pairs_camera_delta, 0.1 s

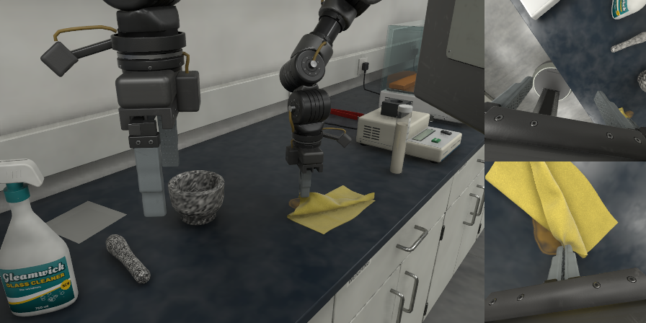R 148 71 951, 1 92 40, 13 39 -91, 2. L -87 17 438, 1 92 39, -4 -39 92, 110. Camera 1293, -1 -92 -39

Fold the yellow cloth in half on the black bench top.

R: position x=+12 y=+0 z=-39 rotation rx=-0.3 ry=-15.8 rz=-6.8 grip=-2 | L: position x=+0 y=+0 z=+0
